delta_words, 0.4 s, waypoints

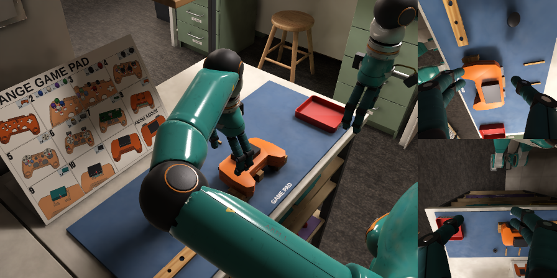R 332 514 670, 0 100 0, -63 0 -78, 84, tips 0 -52 146, 12 49 147, -12 49 147. L 42 604 634, 7 100 5, -59 0 81, 83, tips 0 52 146, 12 -48 147, -12 -48 147. Base. Camera 720, 0 66 75, 100 0 0

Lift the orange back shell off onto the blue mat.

R right 0 open 7t500497499i500504499m500504499 L right 12 down 3 away 6 tipaway 1 ccw 12 tipright 1 open 3t500500499i500497500m500497500 B500500500
